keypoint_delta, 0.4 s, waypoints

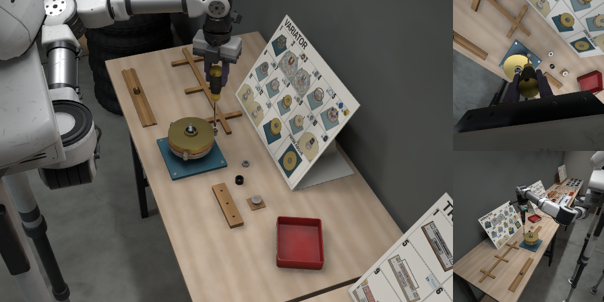R -3 888 1118, 0 100 0, 95 0 -31, 31. Base. Camera 1982, 2 72 70, 100 -3 0

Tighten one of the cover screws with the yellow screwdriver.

R497499501533500472468500528 B500500500
